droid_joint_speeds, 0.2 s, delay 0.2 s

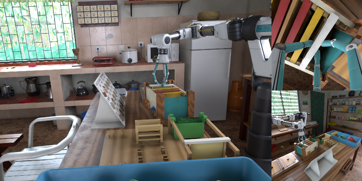R joints 78 96 -84 110 -92 80 -65, 366 -479 173, 5 0 -100, -20 -98 -1, 19, tips 0 -16 200, 13 9 200, -13 9 200. Torso joints 418. Base. Camera 1018 672 496, -36 -90 -26, -92 38 -4

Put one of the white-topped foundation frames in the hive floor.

[-0.02, 0.01, -0.01, 0.01, -0.01, -0.03, 0.00, 0.97, 0.000, 0.000, 0.000, 0.000, 0.000, 0.000, 0.000, 0.000, 0.000, 0.000, 0.000, 0.000, 0.00]
